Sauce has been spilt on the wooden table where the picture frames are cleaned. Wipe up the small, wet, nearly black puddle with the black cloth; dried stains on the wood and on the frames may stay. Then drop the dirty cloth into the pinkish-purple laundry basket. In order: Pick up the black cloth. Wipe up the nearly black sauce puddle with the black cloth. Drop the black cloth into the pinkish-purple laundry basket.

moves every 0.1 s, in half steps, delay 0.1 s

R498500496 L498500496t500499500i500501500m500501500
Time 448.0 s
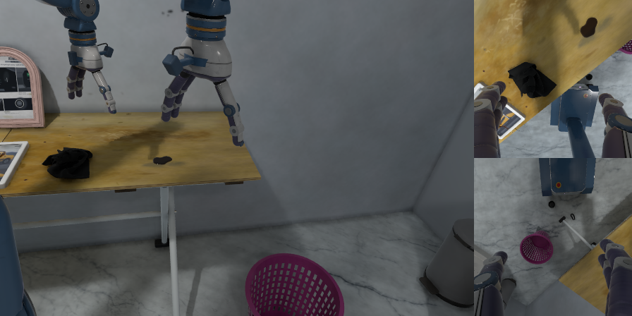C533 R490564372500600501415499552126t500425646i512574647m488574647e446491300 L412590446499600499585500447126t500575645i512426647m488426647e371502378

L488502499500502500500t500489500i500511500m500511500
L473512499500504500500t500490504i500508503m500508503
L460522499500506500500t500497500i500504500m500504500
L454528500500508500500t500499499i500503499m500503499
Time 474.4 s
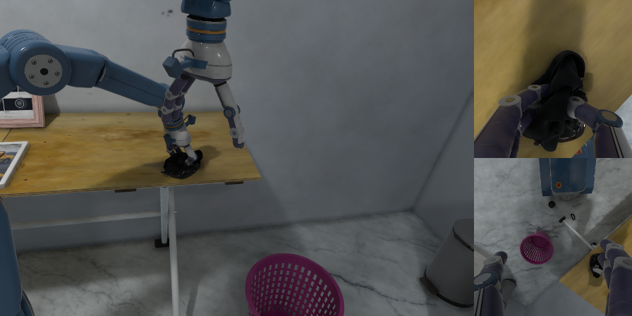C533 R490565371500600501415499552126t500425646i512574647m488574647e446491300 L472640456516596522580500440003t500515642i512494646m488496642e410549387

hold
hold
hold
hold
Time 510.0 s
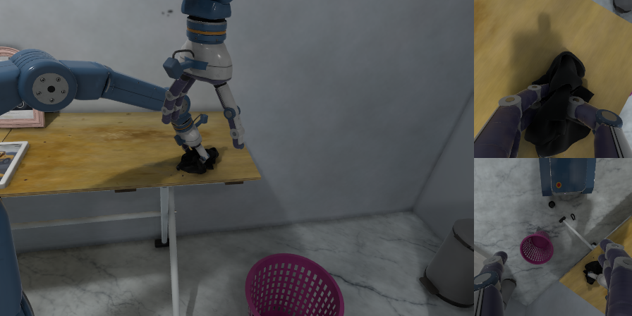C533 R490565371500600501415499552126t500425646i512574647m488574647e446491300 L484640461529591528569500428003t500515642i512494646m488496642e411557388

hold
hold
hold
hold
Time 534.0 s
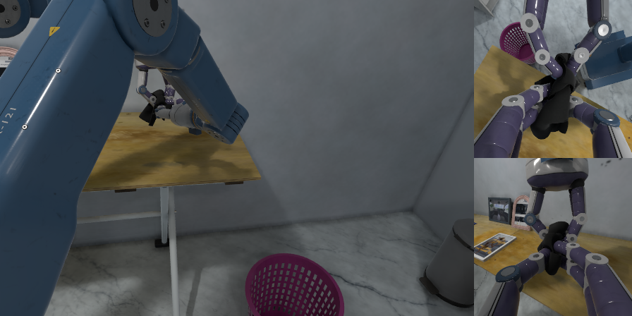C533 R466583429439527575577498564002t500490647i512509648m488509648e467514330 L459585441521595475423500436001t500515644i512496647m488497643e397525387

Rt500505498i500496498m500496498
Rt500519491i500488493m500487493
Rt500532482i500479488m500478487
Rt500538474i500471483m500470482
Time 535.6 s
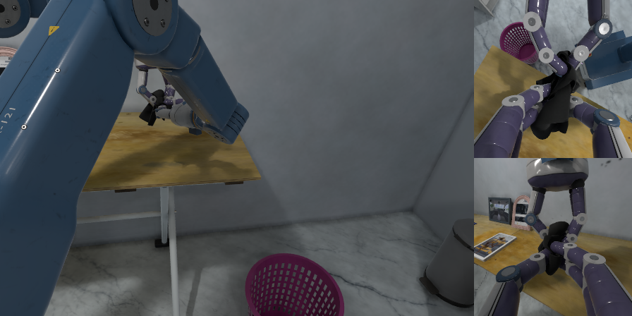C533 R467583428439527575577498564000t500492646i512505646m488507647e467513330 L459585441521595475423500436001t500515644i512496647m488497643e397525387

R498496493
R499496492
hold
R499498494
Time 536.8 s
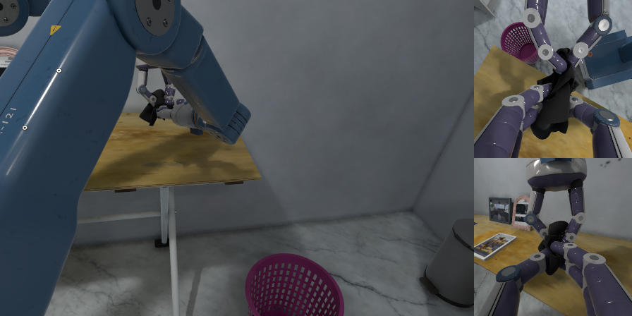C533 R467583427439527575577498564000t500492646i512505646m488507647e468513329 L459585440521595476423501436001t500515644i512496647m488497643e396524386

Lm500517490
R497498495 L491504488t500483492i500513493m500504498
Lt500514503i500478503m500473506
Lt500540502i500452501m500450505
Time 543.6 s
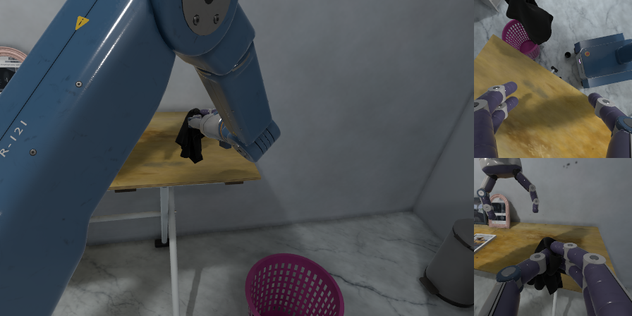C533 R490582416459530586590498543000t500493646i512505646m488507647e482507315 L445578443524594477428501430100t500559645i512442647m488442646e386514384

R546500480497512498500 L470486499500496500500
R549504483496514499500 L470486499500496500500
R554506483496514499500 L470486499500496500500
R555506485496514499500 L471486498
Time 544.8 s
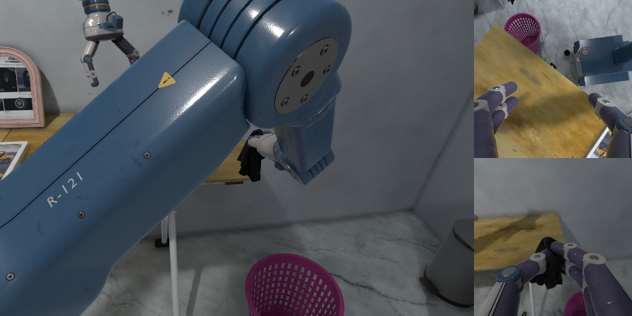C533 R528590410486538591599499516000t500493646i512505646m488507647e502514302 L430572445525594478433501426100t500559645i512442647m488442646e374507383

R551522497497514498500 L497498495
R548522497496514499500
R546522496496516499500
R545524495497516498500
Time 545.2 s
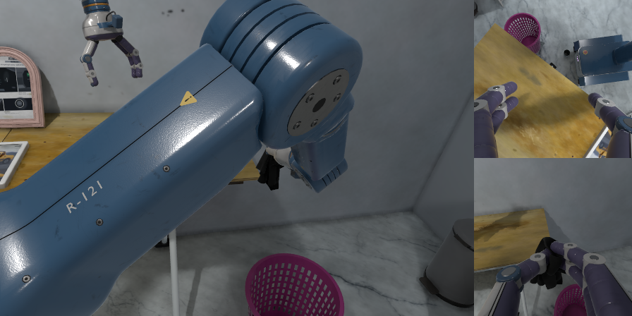C533 R540596410495540591600499506000t500493646i512505646m488508647e506519303 L430571445525594478433501426100t500559645i512442647m488442646e374507383

R541526496498514499500
R537530498497512500500
R534530496497510500500
R529532495496508499500
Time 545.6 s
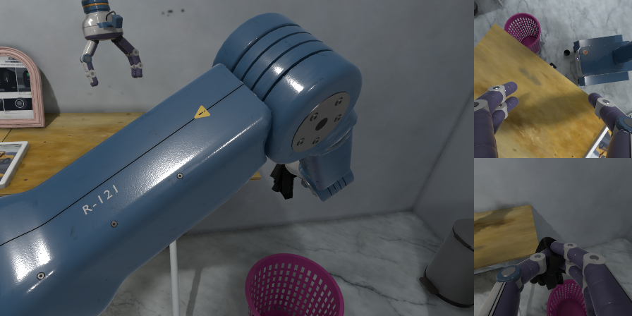C533 R549602411503543590600499497000t500493645i512505646m488508648e508524305 L430571445525594478433501426100t500559645i512442647m488442646e374507383

R528536497496508499500
R527538498497508500500 L497498495500498500500
R525542497497508500500
R525544497497508500500
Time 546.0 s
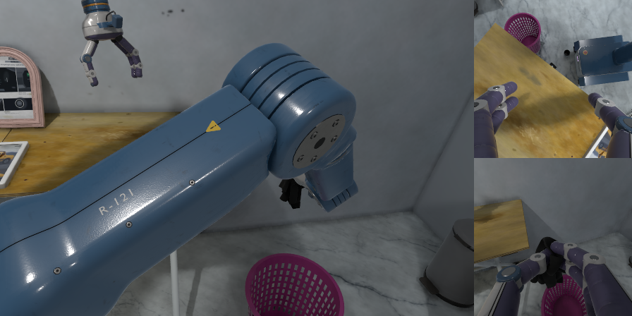C533 R556611411508545589600499492000t500493645i512505646m488508648e510530309 L430571445525594478434501425100t500559645i512442647m488442646e374507383

R524544496498508499500
R522544494498508499500
R521546496497508500500
R518544499497508500500
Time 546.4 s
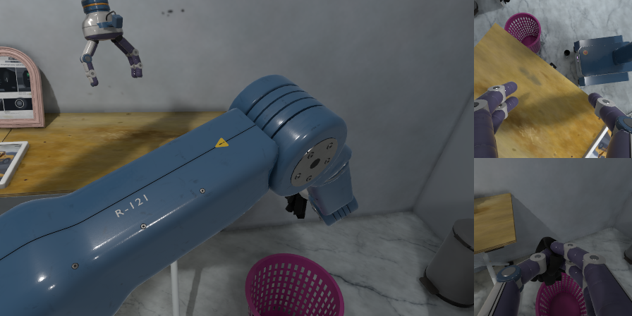C533 R562621411512547588599499487000t500493645i512505646m488508648e512538313 L430571445525594478434501425100t500559645i512442647m488442646e374507383

R516544500497508500500
R513542500498508499500
R511542499498508499500
R511542496497506500500
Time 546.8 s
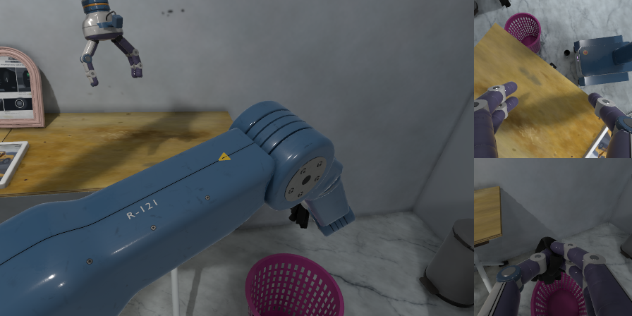C533 R566630412516548586598499483000t500493645i512505646m488508648e512546317 L430571445525594478434501425100t500559645i512442647m488442646e374507383

R508538496497506500500
R504538498
R503534500498504499500
R502532497498506499500
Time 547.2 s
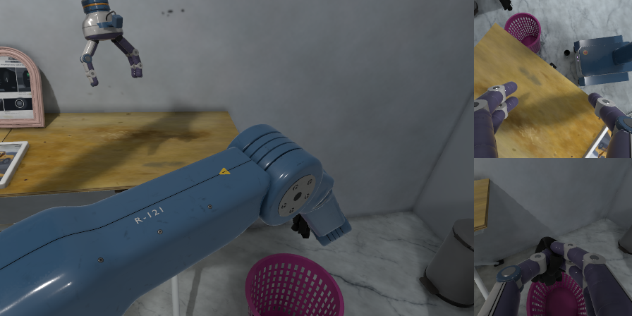C533 R569641413519550585598499479000t500493645i512505646m488508648e512555321 L430571445525594478434501425100t500559645i512442647m488442646e374507383

R502530494498506499500
R498526493497504500500
R495512493
hold
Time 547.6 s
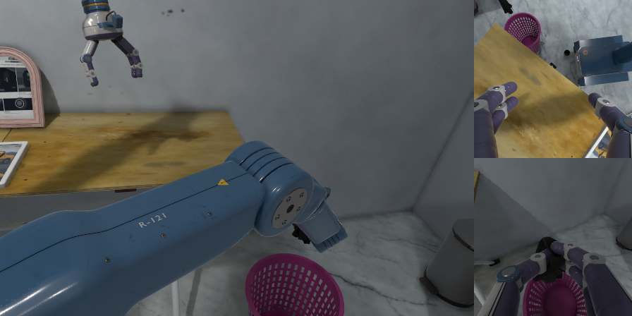C533 R570647414521551583597499476000t500493645i512505646m488508648e512562323 L430571445525594478434500425100t500559645i512442647m488442646e374507383

hold
hold
hold
hold
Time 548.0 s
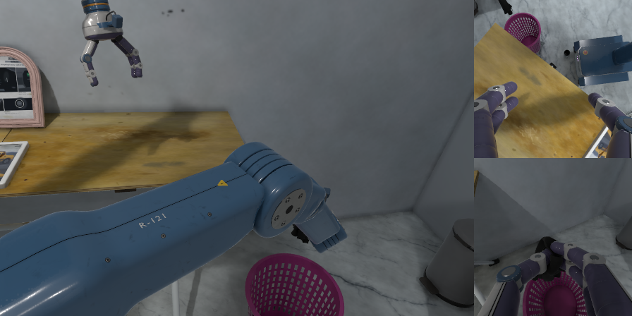C533 R571647414522551583597498476000t500493645i512505646m488508648e511563323 L430571445525594478434500425100t500559645i512442647m488442646e374507383

hold
hold
hold
hold
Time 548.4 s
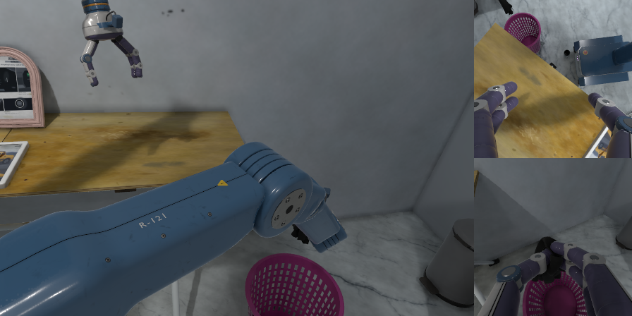C533 R571647414522551583597498476000t500493645i512505646m488508648e511562323 L430571445525594478434500425100t500559645i512442647m488442646e374507383

hold
hold
hold
hold
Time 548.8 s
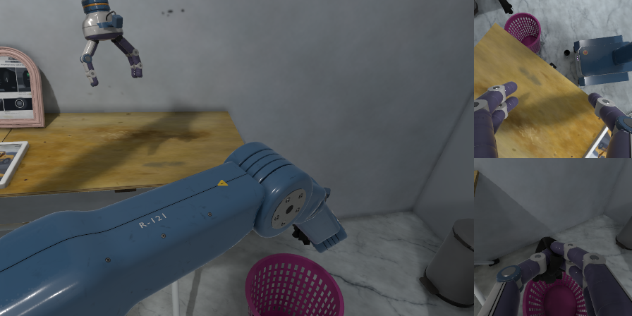C533 R571647414522551583597498476000t500493645i512505646m488508648e511562323 L430571445525594478434500425100t500559645i512442647m488442646e374507383

hold
hold
hold
hold
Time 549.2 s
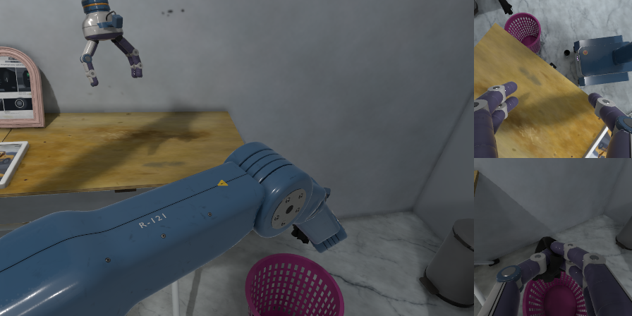C533 R571647414522551583597498476000t500493645i512505646m488508648e511562323 L430571445525594478434500425100t500559645i512442647m488442646e374507383

R492500491 L495502496
R493508492e494554511 L495510496e527552534
R492520494e493566509 L497522495e527566534
R491532493e493576509 L498534496e527578534
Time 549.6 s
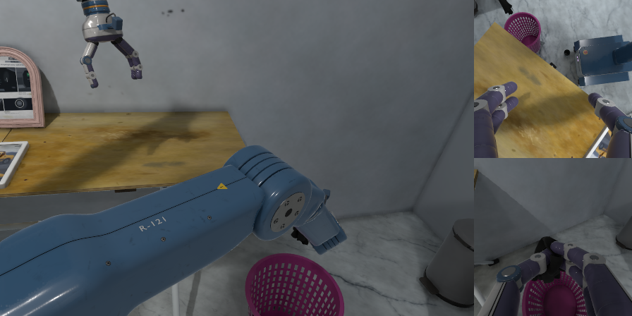C533 R571649414522551583597498476000t500493645i512505646m488508648e511564323 L430573445525594478434500425100t500559645i512442647m488442646e374508383

R492540494e491584511 L498542496e527582534
R493550492e491596511 L497552495e527584534
R493548492e491594511 L497552495e525584533
R492542494e493588509 L498546496e525582533
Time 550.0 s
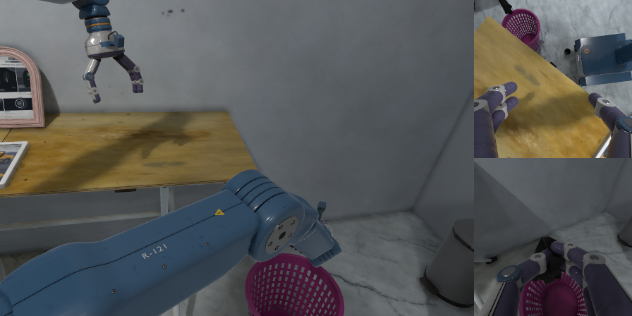C533 R571660414522552583597498476000t500493645i512505646m488508648e511574323 L430584445525594478434500425100t500559645i512442647m488442646e374517383

R491540493e493586509 L498542496e525582533
R492538491e493582509 L498540496e525580533
R492538491e493582509 L497542495e524580531
R493538492e493582509 L497540495e524580531
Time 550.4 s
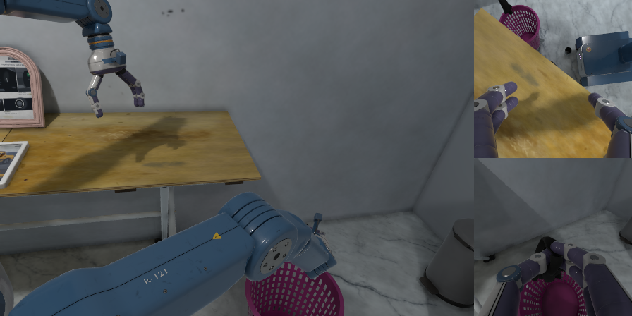C533 R571670414522551583597498476000t500493645i512505646m488508648e511584323 L430593445525594478434500425100t500559645i512442647m488442646e375527383

R492540494e493584509 L495542496e524582531
R492538494e493582509 L497540498e524580531
R492536491e494580508 L498540496e524578531
R492536491e494578508 L497538495e525578530
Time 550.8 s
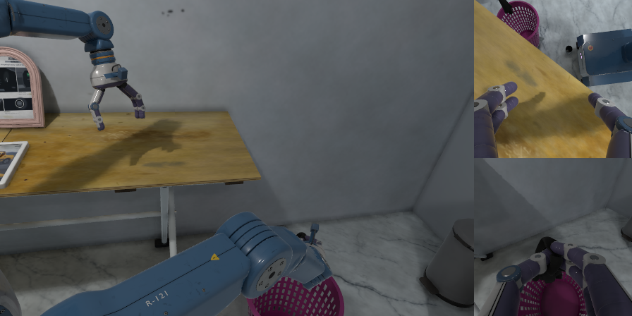C533 R571678414522551583597498476000t500493645i512505646m488508648e511593324 L430601445525594478434500425100t500559645i512442647m488442646e375536384

R493536492e494580508 L497540495e523580528
R492530494e494574508 L498534496e523580528
R492520494e494562508 L498522496e523572528
L497510495
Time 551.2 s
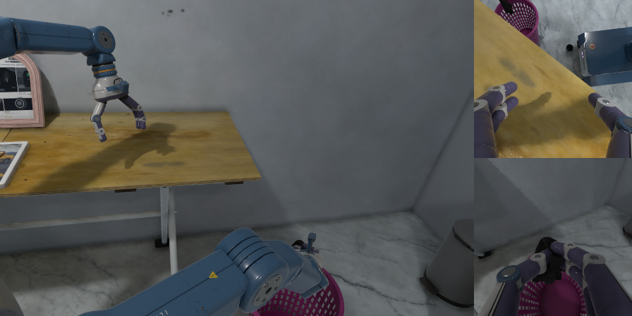C533 R570687414522551583597498476000t500493645i512505646m488508648e511602323 L430611445525594478434500425100t500559645i512442647m488442646e375546384

hold
hold
hold
hold
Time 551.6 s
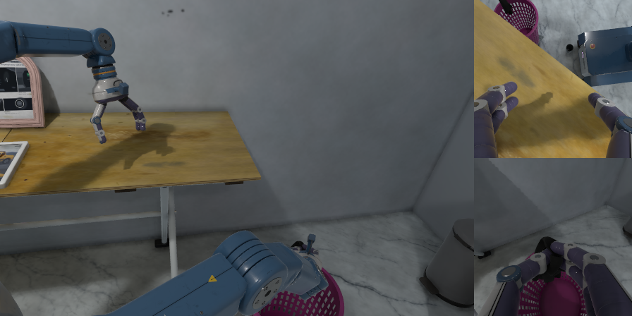C533 R571687414522551583597498476000t500493645i512505646m488508648e511603323 L430611445525594478434501425100t500559645i512442647m488442646e375548383

hold
hold
hold
hold
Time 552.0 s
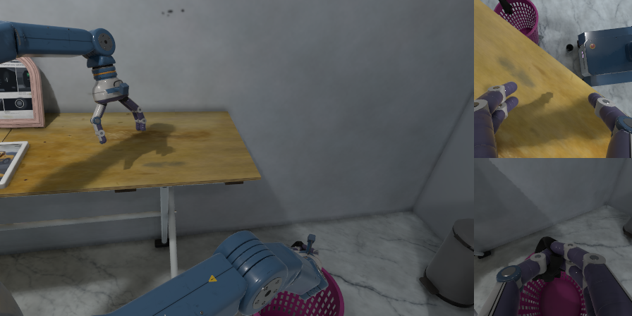C533 R570687414522551583597498476000t500493645i512505646m488508648e511603323 L430611445525594478434500425100t500559645i512442647m488442646e375548383

hold
hold
hold
hold
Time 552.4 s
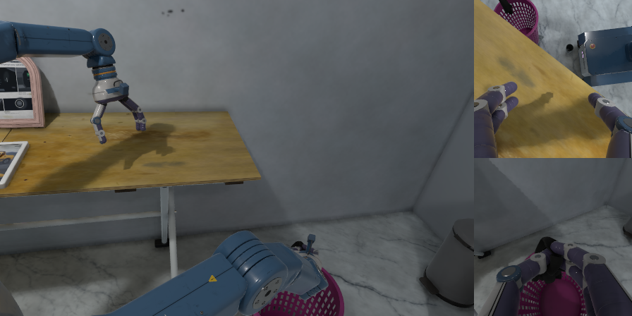C533 R570687414522551583597498476000t500493645i512505646m488508648e511603323 L430611445525594478434500425100t500559645i512442647m488442646e375548384

hold
hold
hold
Rt500524485i500484491m500480489
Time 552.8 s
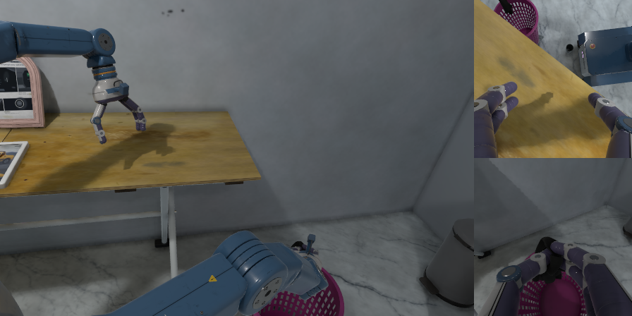C533 R571688414522551583597498476000t500493645i512505646m488508648e511603323 L430611445525594478434500425100t500559645i512442647m488442646e375548384

Rt500491500i500515502m500512500
Rt500461503i500545502m500541501
Rt500452502i500545502m500548499
Rt500454499i500539499m500543498
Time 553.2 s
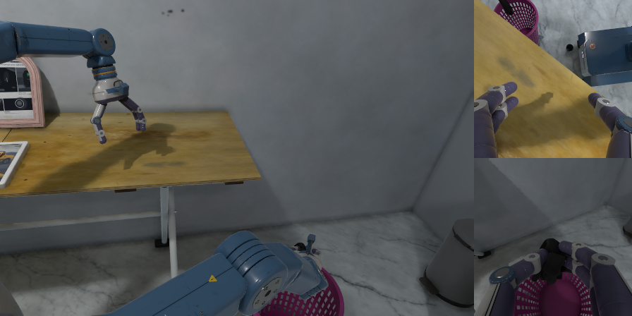C533 R571688414522551583597498476034t500475648i512527649m488527649e511603323 L430611445525594478434500425100t500559645i512442647m488442646e375548384

Ri500523497m500523497
Rt500489497i500512497m500509498
Rt500497499m500502499
hold
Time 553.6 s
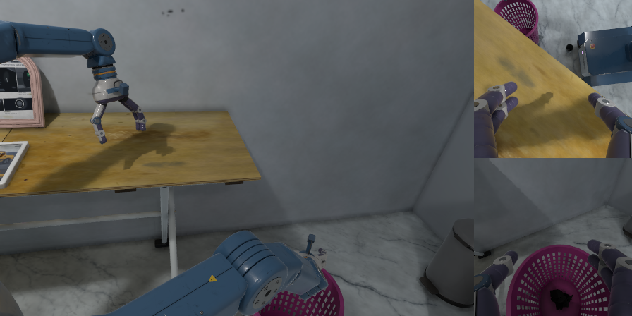C533 R571688414522551583597498476100t500441645i512557647m488558647e511603323 L430611445525594478434500425100t500559645i512442647m488442646e375548384

hold
hold
hold
hold
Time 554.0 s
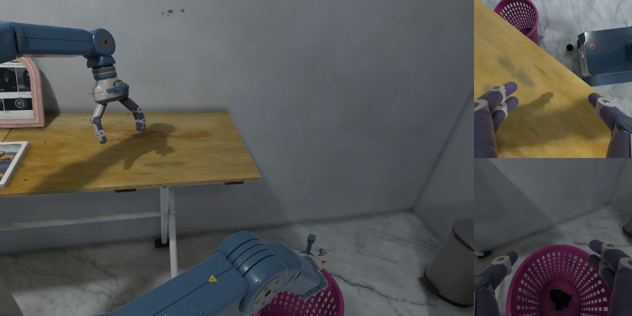C533 R571688414522551583597498476100t500441645i512558646m488558646e511603323 L430611445525594478434500425100t500559645i512442647m488442646e375548384

hold
hold
hold
hold
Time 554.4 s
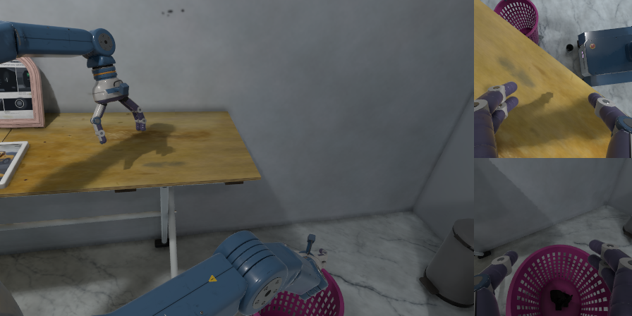C533 R571688414522551583597498476100t500441645i512558646m488558646e511603323 L430611445525594478434500425100t500559645i512442647m488442646e375548384

hold
R494496495
hold
hold
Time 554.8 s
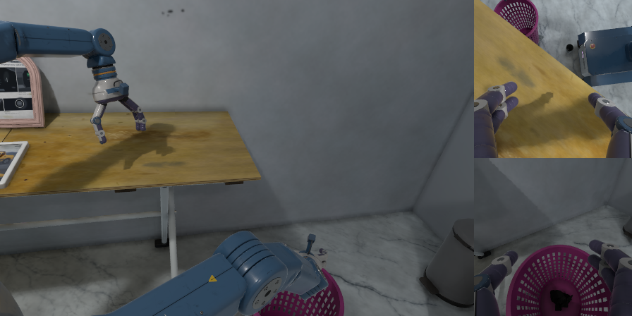C533 R571687414522551583597498476100t500441645i512558646m488558646e511603323 L430611445525594478434500425100t500559645i512442647m488442646e375548384

hold
hold
hold
R493492492 L498494496
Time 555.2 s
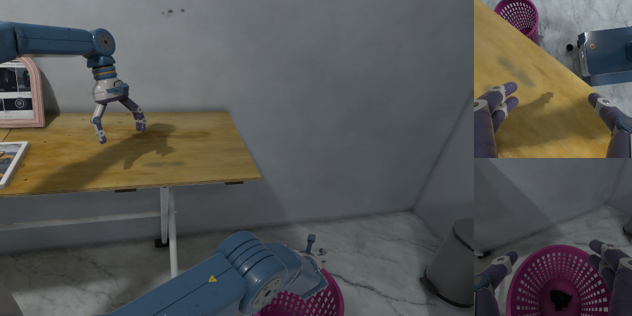C533 R571688414522551583597498476100t500441645i512558646m488558646e511603323 L430611445525594478434500425100t500559645i512442647m488442646e375548384

R493482492e494524508 L498484496e522522530
R493470492e494512508 L497472495e522506530
R492458494e493500509 L497460495e522496530
R492448494e494490508 L497450495e522494530
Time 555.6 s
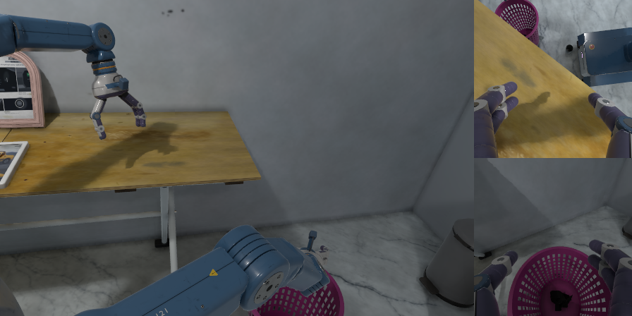C533 R571683414522551583597498476100t500441645i512558646m488558646e511600323 L430607445525594478434500425100t500559645i512442647m488442646e375545383

R493446492e494488508 L497448495e523494528
R493450492e495492509 L497454495e522496530
R491456493e494498511 L497458495e524498531
R492458494e494498511 L497460498e524500531
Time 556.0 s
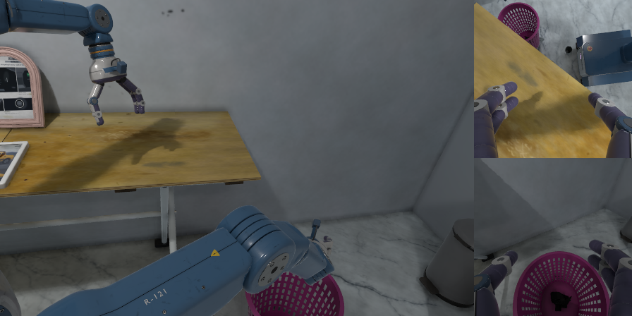C533 R571674414522551583597498476100t500441645i512558646m488558646e511590323 L430598445525594478434501425100t500559645i512442647m488442646e375536383

R492460494e494502511 L497462498e524500531
R493458492e494500511 L497460495e524498531
R493460492e494502511 L497462495e524498531
R493458492e494502511 L497462495e524498531
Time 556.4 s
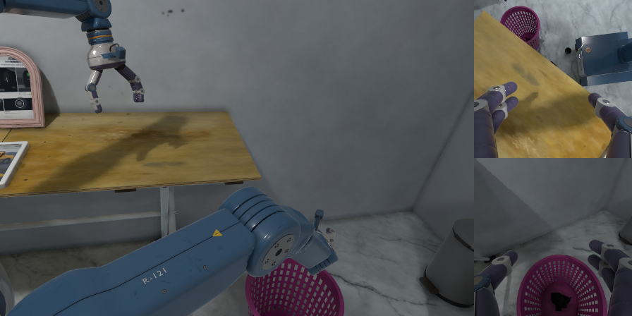C533 R571665414522551583597498476100t500441645i512558646m488558646e511581323 L430589445525594478434500425100t500559645i512442647m488442646e374527383

R492454494e494498511 L497458495e525498533
R492456494e494500511 L497458495e525498533
R492458491e494502511 L497460495e525498533
R492458491e494500511 L497460495e525500533
